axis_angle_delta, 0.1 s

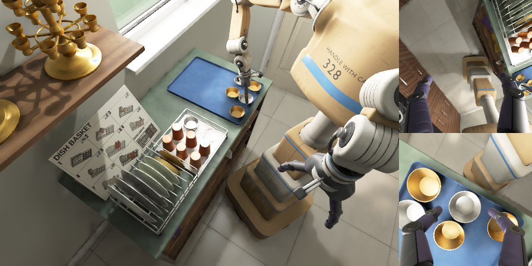R 70 -399 913, -19 15 -97, 59 81 0, 90, tips 0 -54 146, 0 53 147. L 440 172 1338, 0 0 -100, 0 -100 0, 126, tips 0 75 146, 0 -74 147. Base. Camera 728 179 1848, -28 -45 -85, -86 52 1

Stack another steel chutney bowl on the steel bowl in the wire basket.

right position: -0.2 0.0 -2.2; rotation: -0.77 0.64 -0.02 0.4; gripper: 9.1; thumb: 0.0 0.0 0.0; index: 0.0 0.0 0.0
left position: 0.0 0.0 0.0
base: 0.0 0.0 0.0
